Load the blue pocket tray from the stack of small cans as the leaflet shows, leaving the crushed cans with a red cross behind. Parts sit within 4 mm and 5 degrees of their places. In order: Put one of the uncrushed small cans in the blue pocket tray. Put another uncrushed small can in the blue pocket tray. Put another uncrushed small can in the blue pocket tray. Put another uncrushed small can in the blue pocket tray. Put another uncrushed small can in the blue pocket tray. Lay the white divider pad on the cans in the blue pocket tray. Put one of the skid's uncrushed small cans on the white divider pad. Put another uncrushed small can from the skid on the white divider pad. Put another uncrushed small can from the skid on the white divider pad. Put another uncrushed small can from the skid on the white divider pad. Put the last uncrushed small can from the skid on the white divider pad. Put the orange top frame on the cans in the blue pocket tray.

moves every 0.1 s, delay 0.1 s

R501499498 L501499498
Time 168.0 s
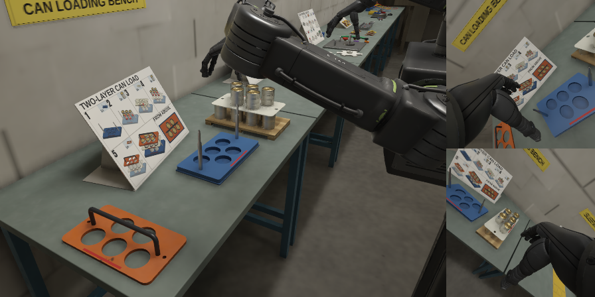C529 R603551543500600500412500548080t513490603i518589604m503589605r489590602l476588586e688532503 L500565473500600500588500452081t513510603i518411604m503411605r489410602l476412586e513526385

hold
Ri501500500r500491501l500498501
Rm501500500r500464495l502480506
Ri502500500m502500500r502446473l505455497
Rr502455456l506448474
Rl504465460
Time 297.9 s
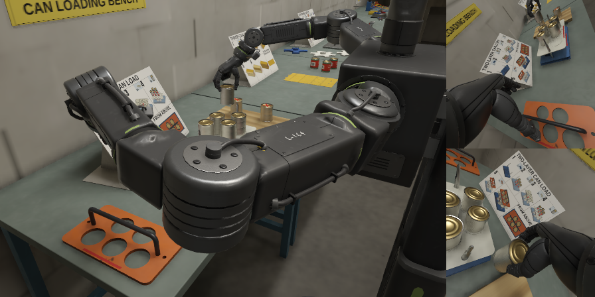C529 R501595536500600501401500489046t513510605i520569605m505570605r492534547l482535543e597540534 L447587396500600500521500402081t513510603i518411604m503410605r489410602l476412586e497550316

R484478439499508501500
R488480437499508501500
R492483435499509500500
R494486434499509500500e480481489
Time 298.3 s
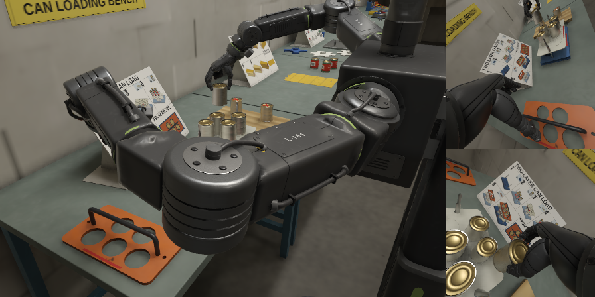C529 R496589518500600501400500497046t513510605i521569605m505570605r492535547l482535543e593532531 L447587396500600500521500402081t513510603i518411604m503410605r489410602l476412586e497550316

R496488434499510500500
R498492435499510500500
R500501436500510500500
R502511439500510500500
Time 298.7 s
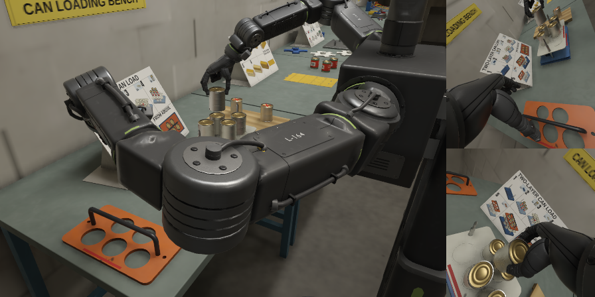C529 R494586495500600500400500508046t513510605i521569605m505570605r492535547l482535543e585525526 L447587396500600500521500402081t513510603i518411604m503410605r489410602l476412586e497550316

R503528450
R503542465499504500500e468511490
R503548479e473519495
R502546489e478521497
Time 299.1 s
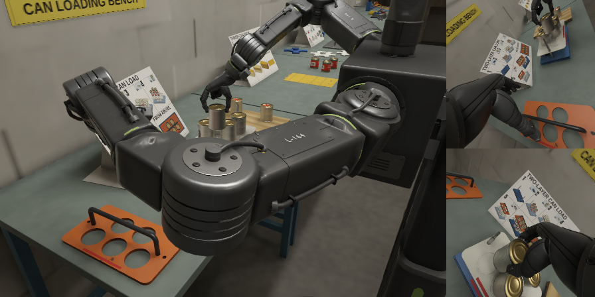C529 R495596479500600501401500516046t513510605i521569605m505570605r492535547l482535543e574524521 L447587396500600500521500402081t513510603i518411604m503410605r489410602l476412586e497550316

R502536495
R502526497
R501514499
hold
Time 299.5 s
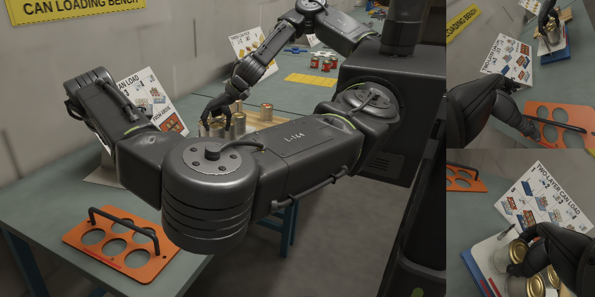C529 R495608477500600500401500516046t513510605i521569605m505570605r492535547l482535543e568531520 L447587396500600500521500402081t513510603i518411604m503410605r489410602l476412586e497550316

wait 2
R502499500
hold
R502501500
R502505501
R502508502
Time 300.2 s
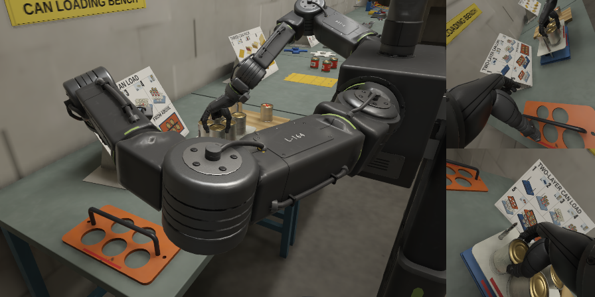C529 R495609477500600500401500516046t513510605i521569605m505570605r492535547l482535543e567532521 L447587396500600500521500402081t513510603i518411604m503410605r489410602l476412586e497550316

R502510501
R502508501
hold
hold
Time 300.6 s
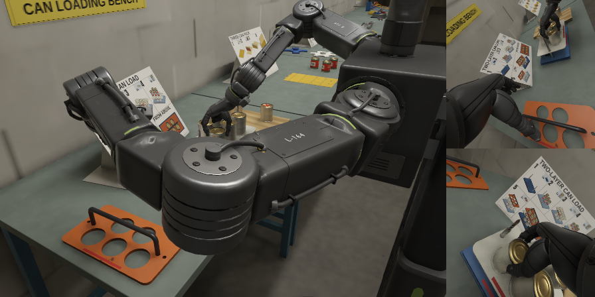C529 R495612477500600500401500516046t513510605i521569605m505570605r492535547l482535543e567534521 L447587396500600500521500402081t513510603i518411604m503410605r489410602l476412586e497550316

hold
hold
R502498500
R502495501
R502493501
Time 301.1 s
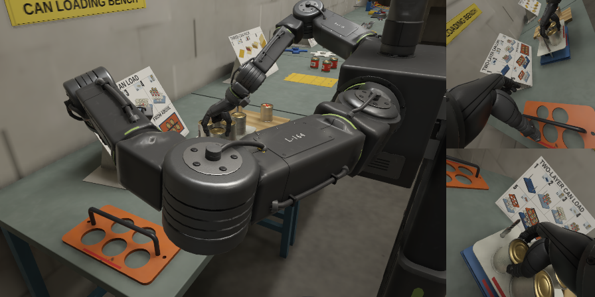C529 R495612477500600500401500516046t513510605i521569605m505570605r492535547l482535543e567534521 L447587396500600500521500402081t513510603i518411604m503410605r489410602l476412586e497550316

R502492501
R502494500
hold
hold
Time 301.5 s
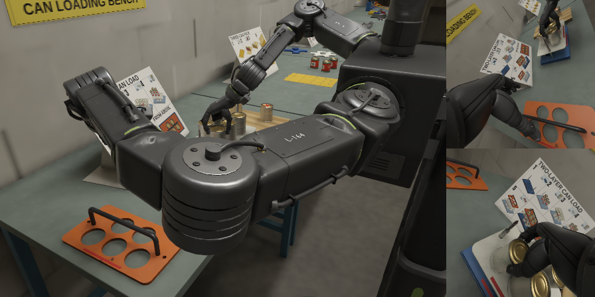C529 R495610477500600500401500516046t513510605i521569605m505570605r492535547l482535543e568533521 L447587396500600500521500402081t513510603i518411604m503410605r489410602l476412586e497550316

hold
hold
Ri497482497m501482495r500501499
R502499501
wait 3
R501501501
R500504501
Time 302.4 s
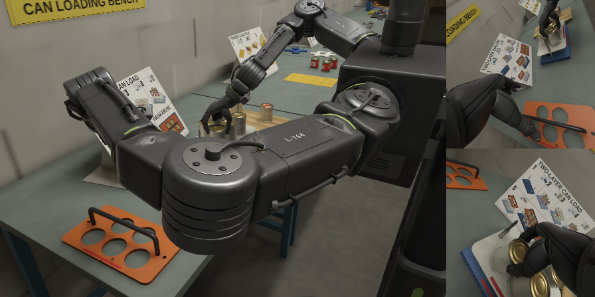C529 R495610477500600500401500516046t513510605i520569605m506570605r492536547l482535543e568533521 L447587396500600500521500402081t513510603i518411604m503410605r489410602l476412586e497550316

R500506500
R500506500
R501504500
hold
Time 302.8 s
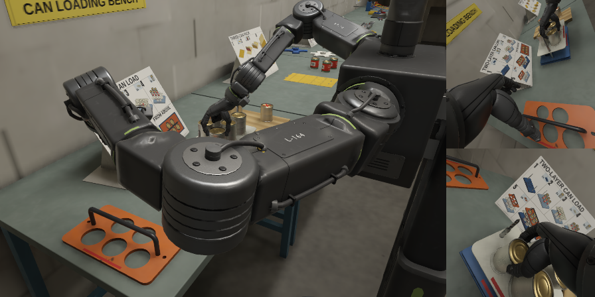C529 R494612477500600500401500516046t513510605i520569605m506569605r492536547l482535543e567535521 L447587396500600500521500402081t513510603i518411604m503410605r489410602l476412586e497550316

hold
hold
R501499501
hold
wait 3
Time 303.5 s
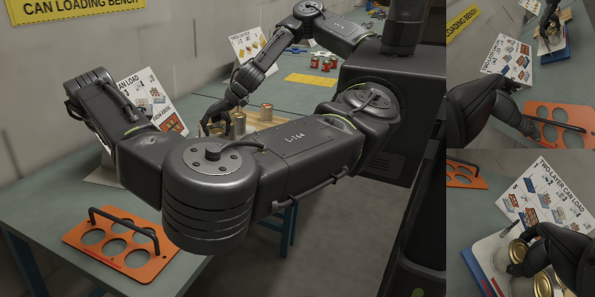C529 R494612477500600500401500516046t513510605i520569605m506569605r492536547l482535543e567535521 L447587396500600500521500402081t513510603i518411604m503410605r489410602l476412586e497550316

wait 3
Rt502533491i498483497m499483496 Lm500501500r500501500
Rt501516498i499492499m500492499 Lt500496501i500505501m500505500r500505500l500503502
Rt500499500i500501500m501500500
Rm501501500 Li500505501m500505500r500505500l500503502
Rt500499500i500502500m500502500 Lt500495501m500501500l500502501
Rt500499500i500502500m500502500 Lt500490502i500504501m500501500
Rt500498500i500503500m500503500 Lt500497501i500501500m500501500
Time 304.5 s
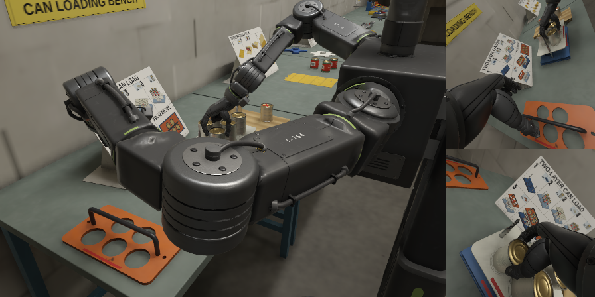C529 R494612478500600500401500516051t513507605i520570605m506571605r492536547l482535543e567535521 L447587396500600500521500402077t513506604i518417605m503416605r490416602l476416588e497550316

Rt500492499i500508500m500507500r500499501l501498502 Lt500494501i500503500m500502500
Rt500494500i500506500m499505500r500498505l500499504 Lt500504499i500498499m500501500
Rt500497500i500503500m499502500r500499504
Rr500499506l500500503
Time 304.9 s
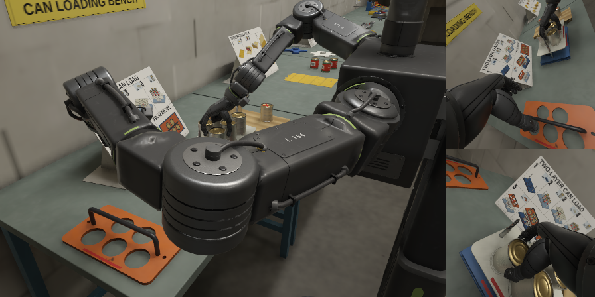C529 R494612478500600500401500516064t513501604i520577605m506577605r492535549l482533545e567535521 L447587396500600500521500402070t513501606i518419605m503417605r490416602l476416588e497550316

R502495501 L501499500500502500500
R503488503r500499504l500500501 L500499500500504500500
R508480509t500501500l500500501 L498499501500508500500
R514474518l500500501 L497500501500511500500i500502500m500501500l500498499
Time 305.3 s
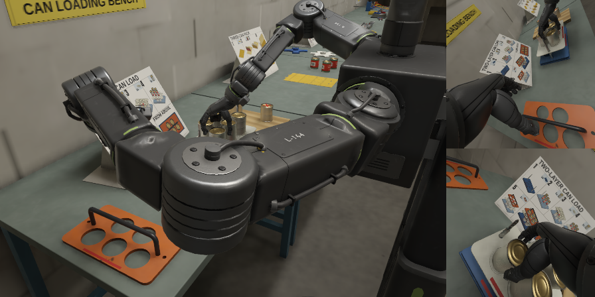C529 R494611478500600500401500516063t513501604i520577605m505576605r492534554l482533547e568534521 L447587396500600500519500402074t513504605i518417605m503417605r490416602l476416588e497550317

R521473530500498501500l500500501 L497501501500514500500t500498500r500502500l500501501
R528475541500497500500l501499502 L496502501500517501500t500493501i500505501m500502500r500506500l500504502
R533479549500496500500e561506523 L495504501500519501500t500496500i500504500m500505500r500505500l500502501
R535482553500496500500e565513521 L494507501500520500500t500497499i500504500r500504500l500503501
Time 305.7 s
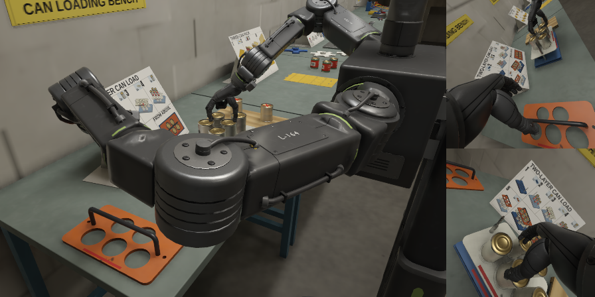C529 R500602487499600500401499515062t513502604i520577605m505576605r492534555l482533549e580530526 L445588396500600500503500400071t513502605i518419605m503418605r490418602l476417588e495550319

R535483555500495500500l500500501e565518517 L493511501500520500500t500499499i500504500m500505500r500505500l501504502
R535481556500494500500e563522512 L492515501500520500500t500497499i500504500m500505500r500505500l500505502
R534479556500493499500e560524508 L492522500500521500500t500495500i500505500m500505500r500505500l500506501
R533477555500492499500 L493530500500521501500t500494500i500504500m500505500r500505500l500504501
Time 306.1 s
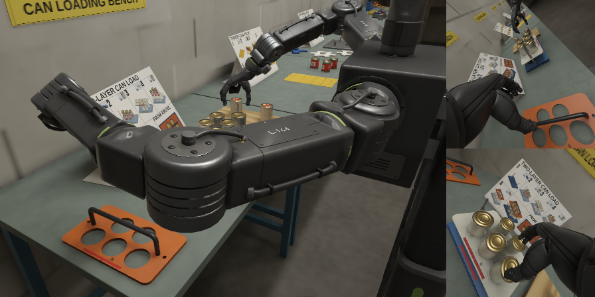C529 R511596505499600500400499509062t513502604i520577605m505576605r492534555l482532550e603535533 L442591396500600500480500402061t513498604i518425605m503424605r490425602l477423591e490551325

R533476555500492499500 L494541500499519501500t500494500i500505500m500505500r500505500l500506500
R534476554500492500500 L496550500499516501500t500495500i500505500m500505500r500505500l500504500
R534478553500492500500 L498552499500511500500t500499500i500501500m500502500
R534481552500493500500 L500549499500507500500t500490500i500504500m500503500l500501500e493516514
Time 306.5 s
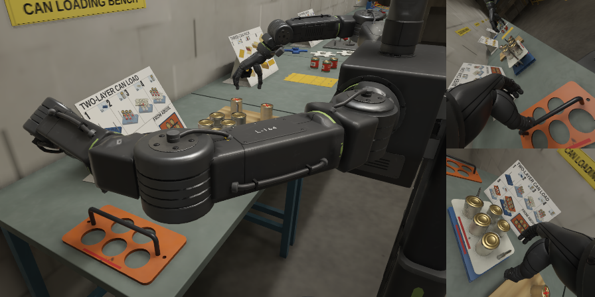C529 R522588524499600500400499500062t513502604i520577605m505576605r492534555l482532550e620543533 L440604396500600500457500410048t513491604i518431605m504430605r490431602l477430592e486555332

R532487549501494499500 L501541499t500497500i500502500
R528495544501496499500 L500533499t500492500i500505500
R522504534 L500521499t500502500i500501500
R515512522 L500511499i500499500
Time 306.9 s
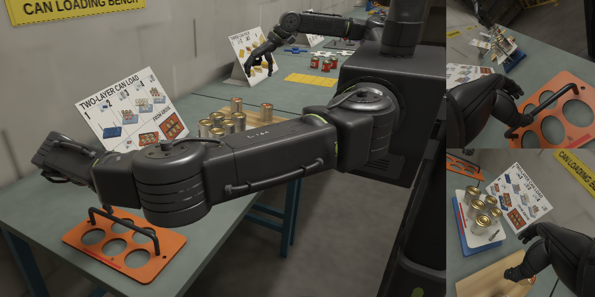C529 R533583541499600500400499492062t513502604i520577605m505576605r492534555l482532550e629548532 L440619396500600500452500412040t513486604i517434605m504433605r490432602l477431592e485560336

R508513511
R504508505 Li500499500
R502503501
hold
